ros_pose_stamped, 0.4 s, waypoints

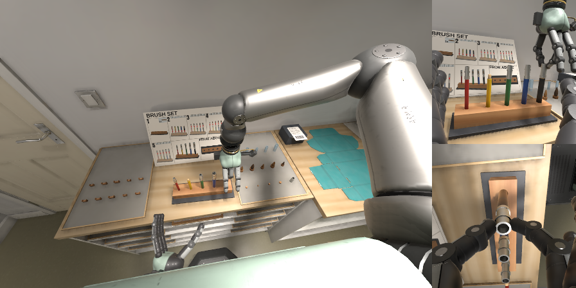R 437 -104 175, 1 0 -100, -100 -1 -1, 13, tips 0 -17 144, 23 80 145, 0 14 147, -23 79 145. L 268 94 164, 90 -32 31, -33 -94 0, 126, tips 0 76 145, 23 -74 147, 0 -74 147, -23 -74 147. Base. Head -8 48. Camera 130 -11 699, 66 -9 -74, -14 -99 0
right_pose: {position: {x: 0.4370, y: -0.1044, z: 0.1749}, orientation: {x: -0.709, y: 0.705, z: -0.001, w: 0.003}}
right_gripper: {position: 0.0135}
right_thumb: {thumb_x: 0.0000, thumb_y: -0.0173, thumb_z: 0.1444}
right_index: {index_x: 0.0230, index_y: 0.0796, index_z: 0.1447}
right_middle: {middle_x: 0.0000, middle_y: 0.0139, middle_z: 0.1466}
right_ring: {ring_x: -0.0230, ring_y: 0.0790, ring_z: 0.1450}
left_pose: {position: {x: 0.2683, y: 0.0940, z: 0.1636}, orientation: {x: 0.579, y: -0.098, z: 0.797, w: 0.138}}
left_gripper: {position: 0.1261}
left_thumb: {thumb_x: 0.0000, thumb_y: 0.0757, thumb_z: 0.1448}
left_index: {index_x: 0.0230, index_y: -0.0736, index_z: 0.1470}
left_middle: {middle_x: 0.0000, middle_y: -0.0738, middle_z: 0.1468}
left_ring: {ring_x: -0.0230, ring_y: -0.0738, ring_z: 0.1468}
base: {forward: 0.0000, left: 0.0000, turn_left: 0.000}
head: {pan: -0.140, tilt: 0.839}

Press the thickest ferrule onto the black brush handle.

right_pose: {position: {x: 0.4362, y: -0.1038, z: 0.1710}, orientation: {x: -0.709, y: 0.705, z: -0.001, w: 0.003}}
right_gripper: {position: 0.0001}
right_thumb: {thumb_x: 0.0000, thumb_y: -0.0143, thumb_z: 0.1434}
right_index: {index_x: 0.0230, index_y: 0.0874, index_z: 0.1399}
right_middle: {middle_x: 0.0000, middle_y: 0.0094, middle_z: 0.1453}
right_ring: {ring_x: -0.0230, ring_y: 0.0877, ring_z: 0.1396}
left_pose: {position: {x: 0.2684, y: 0.0942, z: 0.1636}, orientation: {x: 0.579, y: -0.099, z: 0.797, w: 0.138}}
left_thumb: {thumb_x: 0.0000, thumb_y: 0.0758, thumb_z: 0.1447}
left_index: {index_x: 0.0230, index_y: -0.0745, index_z: 0.1471}
left_middle: {middle_x: 0.0000, middle_y: -0.0734, middle_z: 0.1469}
left_ring: {ring_x: -0.0230, ring_y: -0.0734, ring_z: 0.1469}
base: {forward: 0.0000, left: -0.0001, turn_left: 0.000}
